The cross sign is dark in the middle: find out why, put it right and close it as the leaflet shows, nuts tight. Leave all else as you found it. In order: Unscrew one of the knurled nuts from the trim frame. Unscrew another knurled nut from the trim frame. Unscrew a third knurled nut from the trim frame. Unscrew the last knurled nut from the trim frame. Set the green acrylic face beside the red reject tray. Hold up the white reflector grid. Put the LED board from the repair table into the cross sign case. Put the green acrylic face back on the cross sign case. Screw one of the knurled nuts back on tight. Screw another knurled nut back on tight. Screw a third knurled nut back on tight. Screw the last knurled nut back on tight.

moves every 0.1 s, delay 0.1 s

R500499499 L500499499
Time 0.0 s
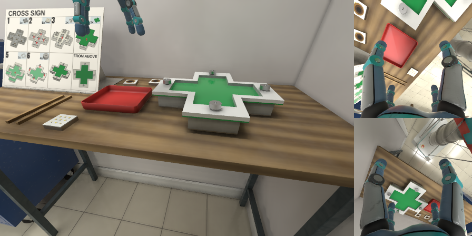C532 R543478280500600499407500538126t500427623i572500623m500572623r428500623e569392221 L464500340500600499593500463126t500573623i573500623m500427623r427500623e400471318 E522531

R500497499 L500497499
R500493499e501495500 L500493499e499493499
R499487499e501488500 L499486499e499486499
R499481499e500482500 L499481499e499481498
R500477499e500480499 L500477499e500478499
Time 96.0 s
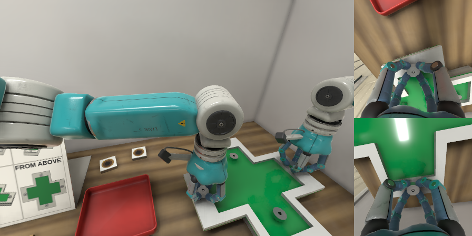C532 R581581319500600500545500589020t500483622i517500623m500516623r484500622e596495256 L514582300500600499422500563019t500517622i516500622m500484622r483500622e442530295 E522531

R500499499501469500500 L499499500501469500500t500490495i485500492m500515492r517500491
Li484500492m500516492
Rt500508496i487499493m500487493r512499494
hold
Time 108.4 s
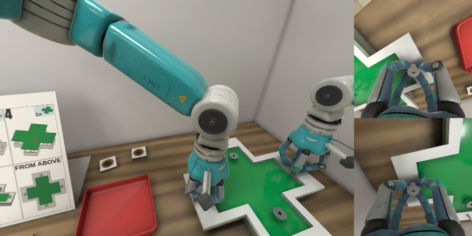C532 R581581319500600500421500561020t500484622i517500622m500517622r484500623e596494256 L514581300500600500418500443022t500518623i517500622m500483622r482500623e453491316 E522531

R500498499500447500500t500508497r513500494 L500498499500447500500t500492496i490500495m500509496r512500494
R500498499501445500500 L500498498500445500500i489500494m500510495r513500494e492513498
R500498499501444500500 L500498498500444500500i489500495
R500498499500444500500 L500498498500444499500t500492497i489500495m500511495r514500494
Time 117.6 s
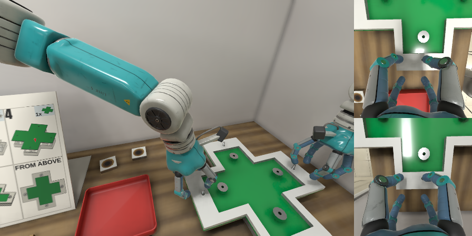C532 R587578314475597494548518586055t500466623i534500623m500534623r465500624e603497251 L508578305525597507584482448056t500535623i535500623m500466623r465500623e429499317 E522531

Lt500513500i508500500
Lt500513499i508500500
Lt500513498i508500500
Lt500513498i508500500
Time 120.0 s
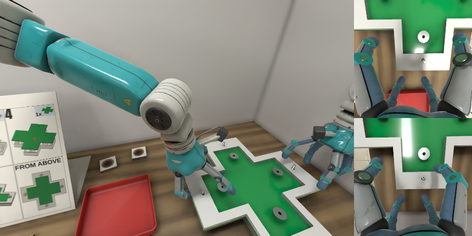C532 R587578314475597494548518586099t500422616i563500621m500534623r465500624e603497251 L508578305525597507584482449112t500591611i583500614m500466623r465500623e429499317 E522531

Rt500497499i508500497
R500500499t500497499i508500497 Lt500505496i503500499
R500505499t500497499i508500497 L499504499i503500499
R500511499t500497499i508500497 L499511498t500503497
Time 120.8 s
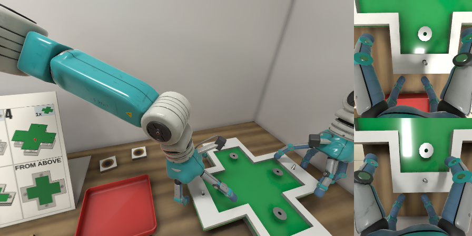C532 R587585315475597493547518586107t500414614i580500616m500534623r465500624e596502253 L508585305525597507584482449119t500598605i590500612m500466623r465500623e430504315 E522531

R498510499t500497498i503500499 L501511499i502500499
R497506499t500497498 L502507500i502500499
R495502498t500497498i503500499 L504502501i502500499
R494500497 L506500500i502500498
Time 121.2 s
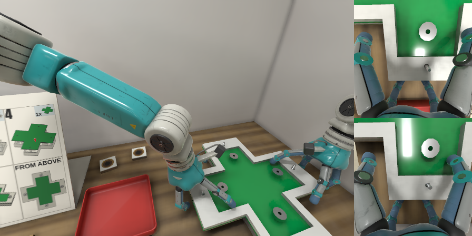C532 R586589314475597493547518586108t500413613i583500615m500534623r465500624e593504253 L509590305525597506584482449119t500598605i592500611m500466623r465500623e431506314 E522531

R493498497i503500499 L507498501i503500498
R493498497t500497498i503500499 L507497501
R495495498 L505495501
R498492499t500497498i503500499 L502492500i502500498
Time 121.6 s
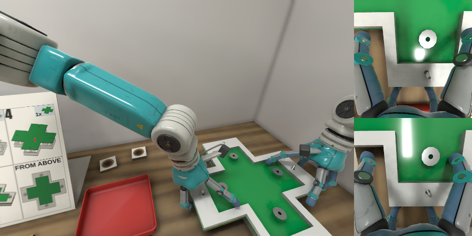C532 R583589313475597493547518586111t500410612i586500613m500534623r465500624e595504253 L512590306525597506584482449119t500598605i594500609m500466623r465500623e434506314 E522531

R499489499t500497498i503500499 L500490500i502500498
R499489499t500497498i503500498 L500489499
R498488499t500497498i503500498 L502488499i502500498
R497487499t500497498i503500498 L503487500
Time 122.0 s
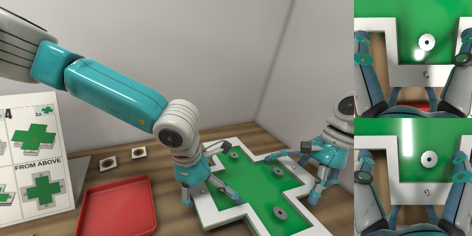C532 R583586313475597493547518586114t500408610i590500612m500535623r465500624e599501252 L512586306525597506584481449120t500598605i594500609m500465623r465500623e433504314 E522531

R496488499t500497498 L503487500
R494488499t500497498i502500499m499498500 L504487500i502500498m499502500r502499500
R494487499t500497498i502500499m499497500r503501499 L504486500m499503500r502499500
R495484499t500497497i502500498m499496499r504501499 L503484500
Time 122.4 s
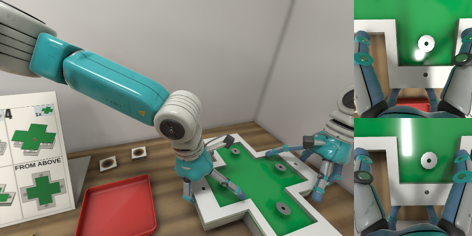C532 R583582313475597493547518586120t500404608i592500610m500537623r463500624e602498251 L513582306525597506584482449122t500598605i593500610m500463623r464500623e434502316 E522531

R496481499 L503481499
R496480499 L503479499
R495481499 L503480499
R495484499 L502483499
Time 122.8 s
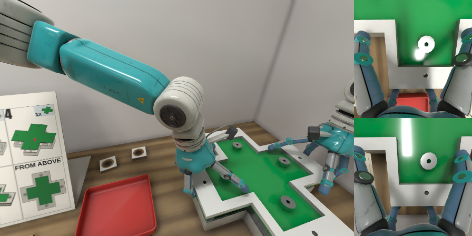C532 R583575313475597493548518586121t500401605i591500611m500536623r464500623e605494250 L513576306525597506584482449122t500598605i593500610m500463624r463500623e433498317 E522531

R495490500
L503494500
R495497499
L503496499
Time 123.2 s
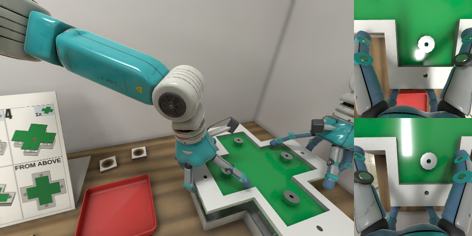C532 R583573313475597493548518586121t500401605i591500611m500536623r463500623e606493250 L513573306525597506584482449122t500598605i593500610m500463624r463500623e433497318 E522531

hold
hold
hold
R489498496500501501500 L495496500500502500500
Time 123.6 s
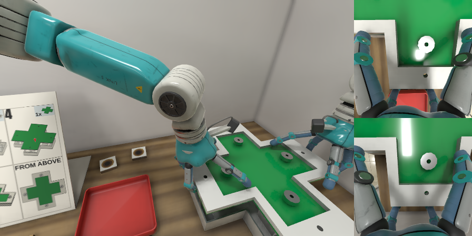C532 R583572313475597493548518586122t500401605i591500611m500536623r463500623e606493250 L513573306525597506584482449122t500598605i593500610m500463624r463500623e433497318 E522531

R481497493500503501500 L488496501500504500500
R474496490500505500500 L480496502500505499500
R470496488501506500500 L476496502500506499500
R466496486501507500500 L472496503501507500500e475488502
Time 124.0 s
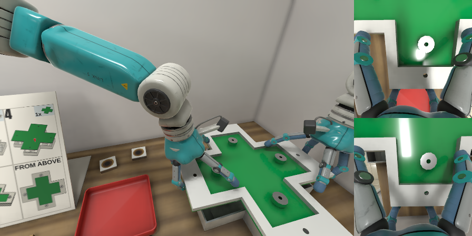C532 R574572309475597495554518582121t500401605i591500611m500536623r463500623e608492248 L505572307525597504580482443122t500598605i593500610m500463624r463500623e424495318 E522531

R464496485500507500500e503493500 L471496503500508500500e475487500
R466496486500507501500 L474495503500508500500e476487500
R470496488500506501500 L478496502500507499500
R476496491500504501500 L484496501500505499500
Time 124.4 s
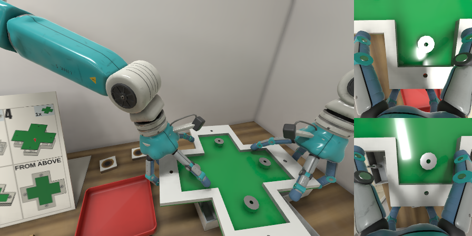C532 R562572304475597497562518576121t500401605i591500611m500536623r463500623e610490248 L493572309526597502574482435122t500598605i593500610m500462624r463500623e414490318 E522531

R481496493501503501500 L489496500500503500500
R487497496 L495497499500502500500
hold
hold
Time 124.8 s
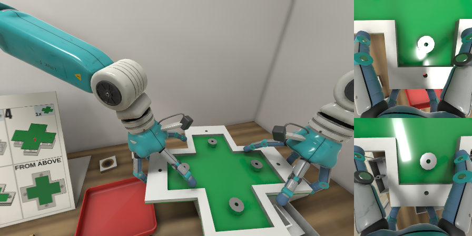C532 R558571302474597499564518575121t500401605i591500611m500536623r463500623e609490248 L489572310526597501572482433122t500598605i593500610m500462624r463500623e410488318 E522531

L503497499
hold
R495497499500500500500 B500500507
B500500518
R495497500 L502497498 B500500533
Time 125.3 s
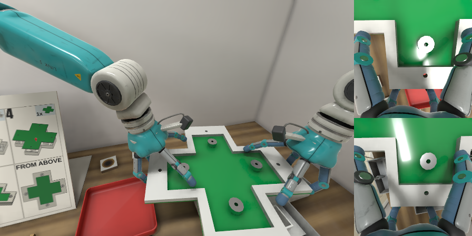C532 R558571302474597498564518574121t500401605i591500611m500536623r463500623e609490248 L489571310525597501572482433122t500598605i593500610m500463624r463500623e410488318 E522531

B500501545
R494497500 B500503554
B500505562
L502498500 B500506569
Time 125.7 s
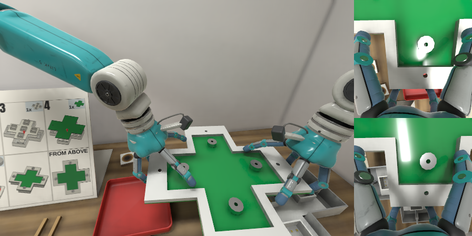C532 R558571302474597498564518574121t500401605i591500611m500536623r463500623e609490249 L489571310526597501572482433122t500598605i593500610m500462624r463500623e410488318 E522531

R495497501 B500509573
B500511572
R495497501 B500514569
B499517564
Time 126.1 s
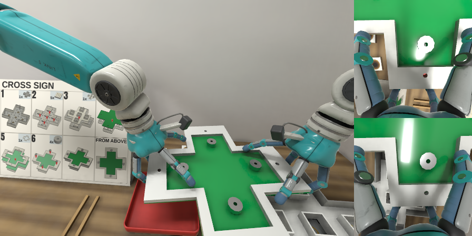C532 R558571302475597498564518574121t500401605i591500611m500536623r463500623e609490249 L489572310526597501572482433122t500598605i593500610m500462624r463500623e410488318 E522531

B498520558
B497522551
B496525542
B496527534
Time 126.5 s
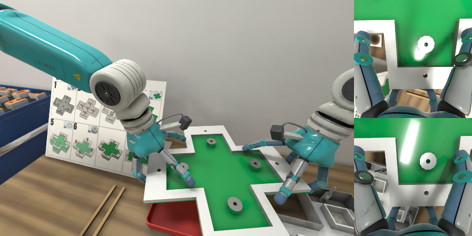C532 R558571302475597498564518574121t500401605i591500611m500536623r463500623e609490249 L489572310526597501572482433122t500598605i593500610m500462624r463500623e410488318 E522531

B496528526
R495497499
hold
L504496498
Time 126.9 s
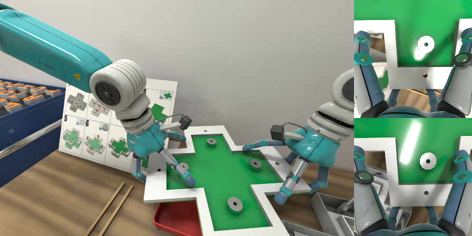C532 R558571302475597498564518574121t500401605i591500611m500536623r463500623e609490249 L489572310526597501572482433122t500598605i593500610m500462624r463500623e410488318 E522531

R496498499
hold
hold
L503497497
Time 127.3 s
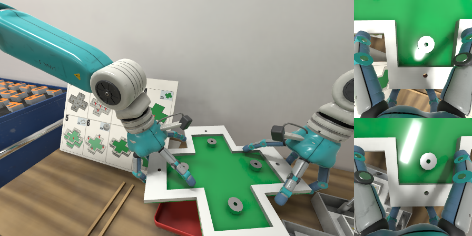C532 R558571302474597498564518574121t500401605i591500611m500536623r463500623e609490248 L489571310526597501572482433122t500598605i593500610m500462624r463500623e410488317 E522531

hold
hold
hold
R491499499 L498499499 B500500500
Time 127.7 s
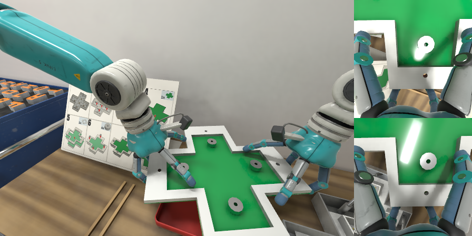C532 R558571302475597498564518574121t500401605i591500611m500536623r463500623e609490248 L489571310526597501572482433122t500598605i593500610m500462624r463500623e410488318 E522531

R486502497 L494502498500501500500
R486510497 L494511498
R491518497 L499518497500501499500
R494524498 L502523497
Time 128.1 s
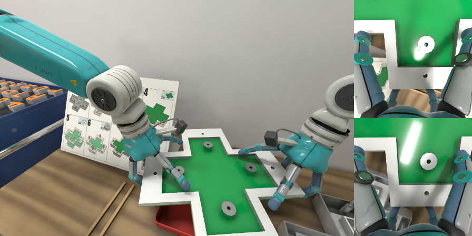C532 R555576301475597498565518574121t500401605i591500611m500536623r463500623e607493249 L486577310525597501571482432122t500598605i593500610m500463624r463500623e408491317 E522531

R496526500 L503526499
R496524500 L503524499
R495521499 L503520498
R495515499501500500500 L502515498
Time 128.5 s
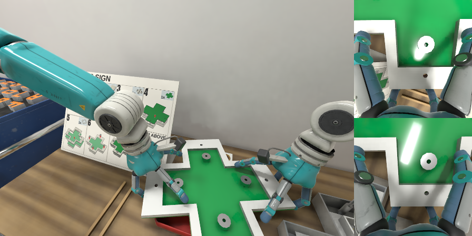C532 R555587301474597498564518574122t500401605i591500611m500536623r463500623e603500249 L486588310525597501571482432122t500598605i593500610m500463624r463500623e410498315 E522531

R495511499 L503511498
R495507500 L503507498
R495506500 L503505498
L503502498
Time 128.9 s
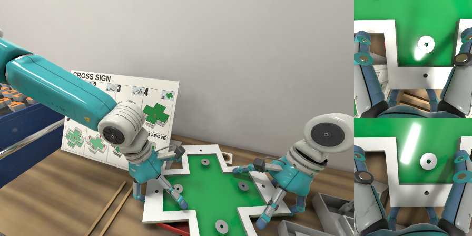C532 R555592301475597499565518574121t500401605i591500611m500536623r463500623e601503249 L486592309526597501571482432122t500598605i593500610m500463624r463500623e411501314 E522531

L503499499
hold
hold
R499498500500500501500 L500498499
R503498500 L496497499
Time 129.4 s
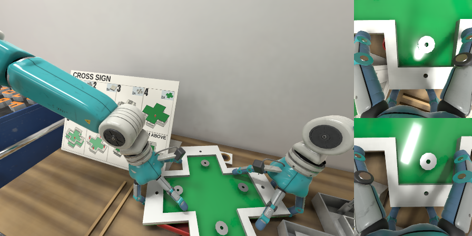C532 R555592301474597499565519574121t500401605i591500611m500535623r463500623e601503249 L486593309526597501571482432122t500598605i593500610m500463624r463500623e411501314 E522531

R507497500 L492497499
R509496500t500501500i502500499 L490497498i502500499
R509494500 L490495498
R507490500i502500499 L492491498i502500498
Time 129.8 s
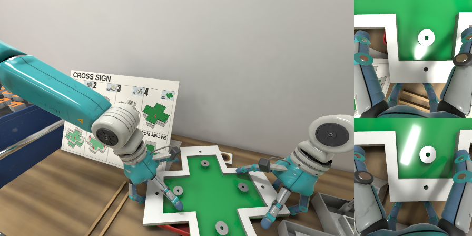C532 R559591302474596499565519574117t500402605i593500610m500533622r467500623e603503248 L482592309526596501571481432118t500598605i595500609m500466623r466500623e407500313 E522531

R505488500i502500498 L495489499i503500498
Ri503500498 L498492500
Li502500498
hold
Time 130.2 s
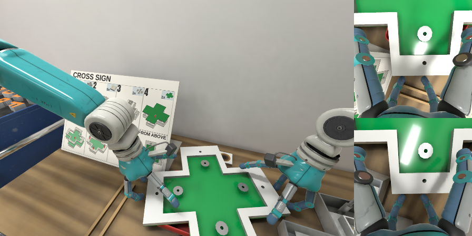C532 R560589302474596499565519574117t500403606i596500608m500533622r467500623e605501248 L481589309526597501571481432118t500598605i598500607m500466623r466500623e406498314 E522531

Ri502500498
R501495499 L499495499
R503489498 L497489499
R504484499500500499500 L496484499
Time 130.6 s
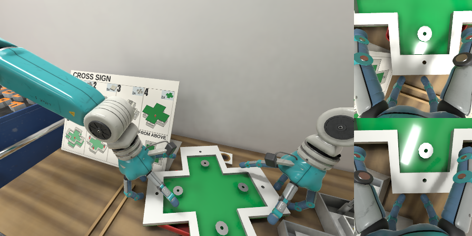C532 R560587302474596498565519574117t500403606i596500608m500533622r467500623e606499247 L481587309526597501571481432118t500598605i596500608m500466623r466500623e405497314 E522531

R503482499 L497482499
R501485499 L498485499
hold
hold
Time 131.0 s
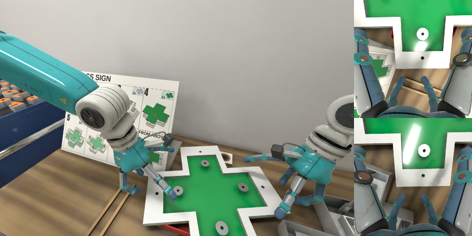C532 R561582301475597498565518574117t500403606i596500608m500533622r467500623e608496247 L480582309526597501571481432118t500598605i596500608m500466623r466500623e403493314 E522531

hold
hold
R500497499500501500500t500502502i498500502m500504500r497500500 L500498499t500497503i498500502m500497500r497500500
R502489499499505499500t500528516i467500515m500507500r493500500 L500495499t500471517i467500515m500495500r495500500
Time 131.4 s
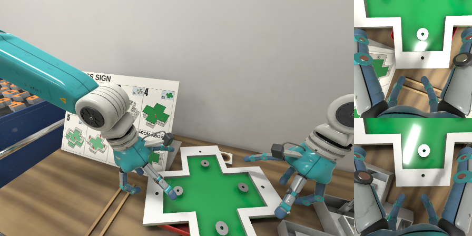C532 R561582301474597498565518574117t500403606i596500608m500533622r467500623e608496247 L480582309526597501571481432118t500598606i596500608m500466623r465500623e403493314 E522531

R505481500498511497500t500536517i464500516m500506501 L500492499t500463517i464500515r496500500
R515480500496519495500t500531511i470500510 L499489499t500469511i470500510
R526483500495527493500t500518503i482500502 L499488499t500482503i481500503
R538488500495534491500t500512500i486500500m500501500 L500487499t500489501i485500501
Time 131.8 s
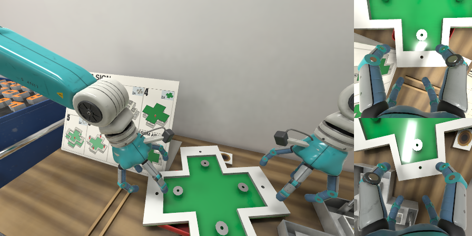C532 R568574302481598499584516552086t500440623i560500623m500539623r461500623e612490246 L480578309526597501571482432085t500560623i560500623m500462623r462500623e402491315 E522531

R544492500495538490500t500510500i487500500 L501487499t500490500i487500500
R543495500496537490500t500511500i487500500 L500488500t500488500i488500500
R538496500498533491500t500512501i488500501 L499490500t500488500i488500500
R530496500499526493500t500510500i494500500 L499492499t500489500i495500500
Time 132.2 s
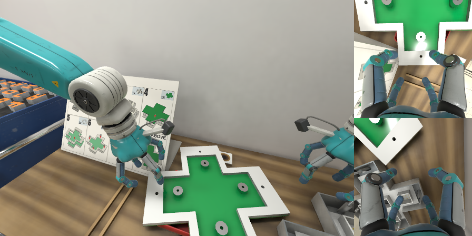C532 R586573302495600500600505502073t500454623i545500623m500540623r460500623e616485244 L480573309526597501571482432071t500546623i545500623m500462623r462500623e401488315 E522531

R522496500500519495500t500505500i495500500 L500493499t500495500i495500500
R511497499500510497500i497500500m500497500r503500500 L500495499t500499500i499500500m500501500r501500500
R503498499t500505499i490500499m500490498r509500499 Lt500496499i492500499m500507499r507500499
Rt500501500i499500500m500501500r499500500 Lt500498500i497500500m500499500r499500500
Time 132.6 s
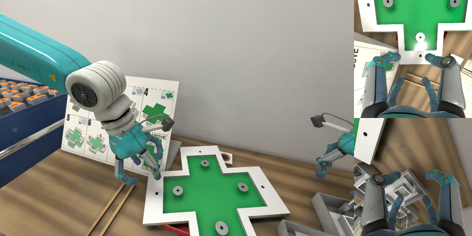C532 R592572302500600500599500484063t500460623i539500623m500537623r463500623e617484243 L480572309526597501571481432063t500540623i540500623m500463623r463500623e401487315 E522531

Rm500503500r497500500 Lm500498500
hold
hold
hold
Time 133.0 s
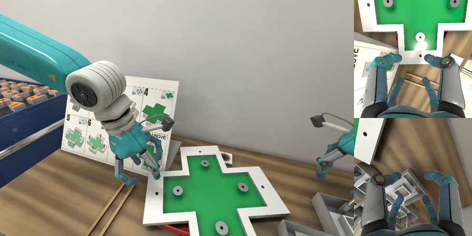C532 R592572302500600500599500484066t500460623i539500623m500539623r461500623e617484243 L480572309526597501571481432063t500539623i538500623m500462623r461500623e401487315 E522531

R499499500
hold
hold
hold
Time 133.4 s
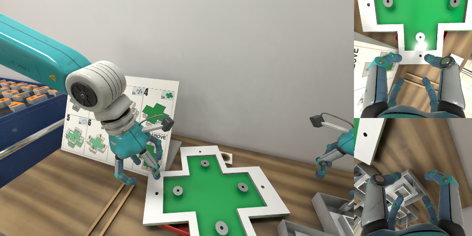C532 R592572302500600500599500484066t500460623i539500623m500539623r460500623e616484243 L480572309526597501571481432064t500539623i538500623m500462623r461500623e401487315 E522531

B496500499
B484500495
B469500491
B457499489
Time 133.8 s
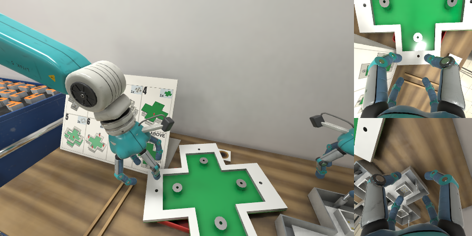C532 R592572302500600500599500484066t500460623i540500623m500539623r460500623e616484242 L480572309526597500571481432064t500539623i538500623m500462623r461500623e400487314 E522531

B449499485
B447499480
B451499479
L501499501 B461498481
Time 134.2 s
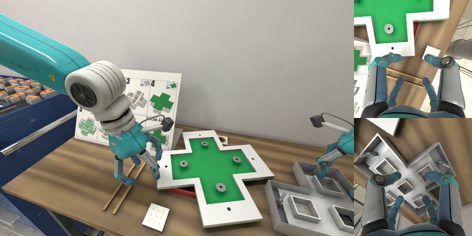C532 R592572302500600500599500484066t500460623i540500623m500539623r460500623e617484243 L480572309526597501571482432064t500539623i538500623m500462623r461500623e401487315 E522531

B475498485
hold
hold
hold
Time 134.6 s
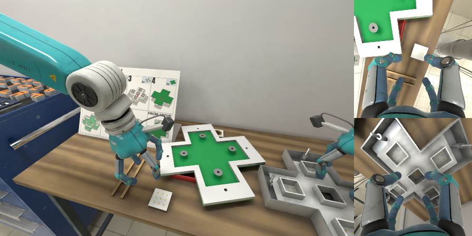C532 R592572302500600500599500484066t500460623i540500623m500539623r460500623e616484243 L480572309526597501571482432064t500539623i538500623m500462623r461500623e401487315 E522531

hold
hold
hold
hold
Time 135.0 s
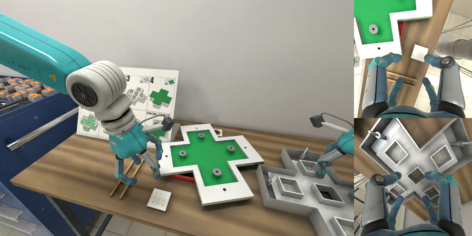C531 R592572302500600500599500484066t500460623i540500623m500539623r460500623e617484244 L480572309526597501571482432064t500539623i538500623m500462623r461500623e401487316 E522531

hold
hold
hold
R505497499500506500500 B500500500
